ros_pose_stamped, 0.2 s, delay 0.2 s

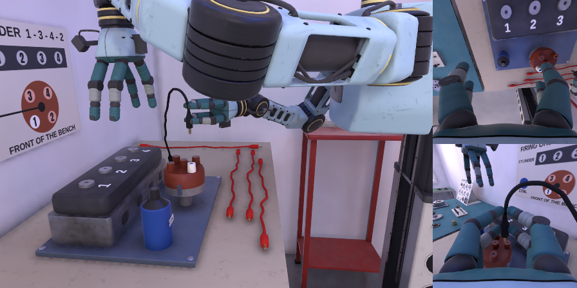R 460 48 235, 60 80 0, 80 -60 0, 3, tips 19 -8 132, 19 11 131, -19 12 130, -19 -13 130. L 504 268 286, 0 0 -100, 0 -100 0, 112, tips 19 66 131, 19 -66 131, -19 -66 131, -19 66 131. Base. Camera 201 746 366, 26 -93 -28, -96 -26 -2
right_pose: {position: {x: 0.4599, y: 0.0478, z: 0.2354}, orientation: {x: -0.632, y: -0.315, z: -0.634, w: 0.315}}
right_gripper: {position: 0.0026}
right_thumb: {thumb_x: 0.0186, thumb_y: -0.0081, thumb_z: 0.1318}
right_index: {index_x: 0.0186, index_y: 0.0107, index_z: 0.1313}
right_middle: {middle_x: -0.0186, middle_y: 0.0124, middle_z: 0.1305}
right_ring: {ring_x: -0.0186, ring_y: -0.0126, ring_z: 0.1302}
left_pose: {position: {x: 0.5040, y: 0.2685, z: 0.2859}, orientation: {x: 1.000, y: 0.000, z: -0.001, w: 0.000}}
left_gripper: {position: 0.1117}
left_thumb: {thumb_x: 0.0186, thumb_y: 0.0661, thumb_z: 0.1310}
left_index: {index_x: 0.0186, index_y: -0.0661, index_z: 0.1310}
left_middle: {middle_x: -0.0186, middle_y: -0.0661, middle_z: 0.1310}
left_ring: {ring_x: -0.0186, ring_y: 0.0662, ring_z: 0.1310}
base: {forward: 0.0000, left: 0.0000, turn_left: 0.000}

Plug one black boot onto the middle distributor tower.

right_pose: {position: {x: 0.4593, y: 0.0906, z: 0.2046}, orientation: {x: -0.632, y: -0.315, z: -0.634, w: 0.315}}
right_gripper: {position: 0.0000}
right_thumb: {thumb_x: 0.0185, thumb_y: 0.0190, thumb_z: 0.1148}
right_index: {index_x: 0.0186, index_y: -0.0274, index_z: 0.1039}
right_middle: {middle_x: -0.0186, middle_y: -0.0231, middle_z: 0.1067}
right_ring: {ring_x: -0.0186, ring_y: 0.0225, ring_z: 0.1068}
left_pose: {position: {x: 0.5040, y: 0.2688, z: 0.2858}, orientation: {x: 1.000, y: 0.000, z: -0.001, w: 0.000}}
base: {forward: 0.0000, left: 0.0002, turn_left: 0.000}
